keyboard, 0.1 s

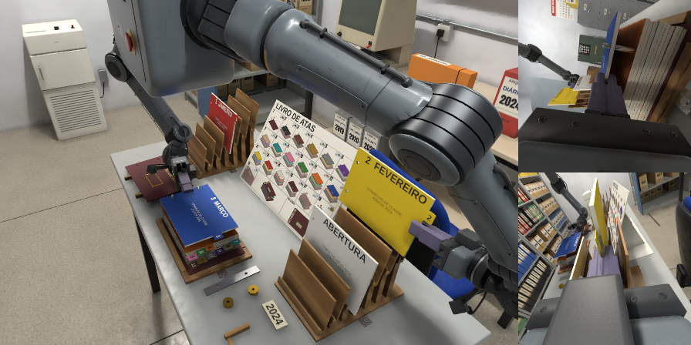R 320 523 565, -52 9 85, 84 22 49, 4. L -210 681 895, 36 1 -93, -1 100 1, 5. Base. Camera 773, 0 57 82, 100 0 0

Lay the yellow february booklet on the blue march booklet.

R> d3 r26 w1 i2 q1 j1 x4 L> f1 z14
